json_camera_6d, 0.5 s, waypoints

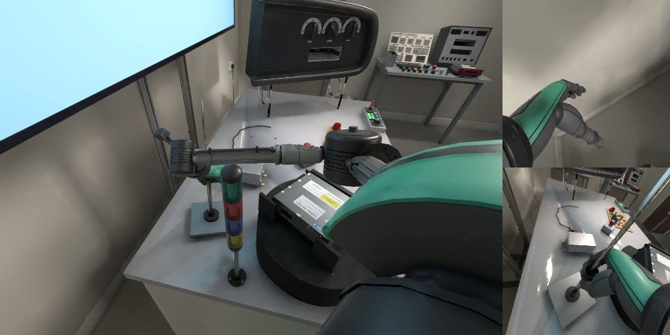R -134 39 674, -26 60 76, 65 -47 59, 7, tips 14 40 123, 23 61 124, 6 61 125, -10 43 56, -22 42 51. L -509 317 325, -2 78 63, 97 16 -17, 96, tips 15 12 123, 21 -106 124, 4 -106 125, -13 -107 122, -28 -104 102. Base. Head -42 38. Camera 1411, 3 -77 -64
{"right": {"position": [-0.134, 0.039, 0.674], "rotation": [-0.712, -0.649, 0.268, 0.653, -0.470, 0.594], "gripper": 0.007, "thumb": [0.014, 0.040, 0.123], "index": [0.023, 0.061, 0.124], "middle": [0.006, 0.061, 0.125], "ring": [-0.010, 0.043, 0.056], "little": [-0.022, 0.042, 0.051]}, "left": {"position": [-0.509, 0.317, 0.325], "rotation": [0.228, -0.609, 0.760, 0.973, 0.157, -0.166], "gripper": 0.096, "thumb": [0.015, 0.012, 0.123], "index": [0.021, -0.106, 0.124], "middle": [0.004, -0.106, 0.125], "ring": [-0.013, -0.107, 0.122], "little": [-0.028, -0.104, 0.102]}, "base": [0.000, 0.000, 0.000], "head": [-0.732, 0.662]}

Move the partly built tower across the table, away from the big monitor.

{"right": {"position": [-0.132, 0.022, 0.658], "rotation": [-0.717, -0.644, 0.267, 0.648, -0.475, 0.595], "gripper": 0.000, "thumb": [0.019, 0.068, 0.109], "index": [0.021, 0.047, 0.119], "middle": [0.005, 0.045, 0.117], "ring": [-0.010, 0.043, 0.056], "little": [-0.021, 0.041, 0.052]}, "left": {"position": [-0.509, 0.318, 0.323], "rotation": [0.229, -0.616, 0.754, 0.973, 0.166, -0.159], "gripper": 0.096, "thumb": [0.015, 0.012, 0.123], "index": [0.021, -0.106, 0.124], "middle": [0.004, -0.106, 0.125], "ring": [-0.013, -0.107, 0.122], "little": [-0.028, -0.104, 0.102]}, "base": [0.000, 0.000, 0.000], "head": [-0.732, 0.661]}
